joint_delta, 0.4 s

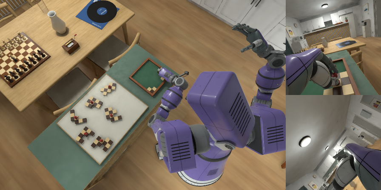R joints 39 42 17 120 -74 50 -119, 414 -199 546, 0 99 16, 97 -4 24, 96, tips 15 -12 123, 21 106 124, 4 106 125, -13 107 122. L joints 36 5 -42 93 -37 -86 92, 539 68 74, 48 -1 -88, -60 -73 -32, 9, tips 15 -36 125, 24 -60 126, 7 -59 125, -10 -38 60. Torso joints 515. Base. Camera 5 338 1134, 34 -8 -94, -18 -98 2

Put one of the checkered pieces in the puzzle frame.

L495500499494497508507491t501492497i499505499m500504499r500500500 B500500500
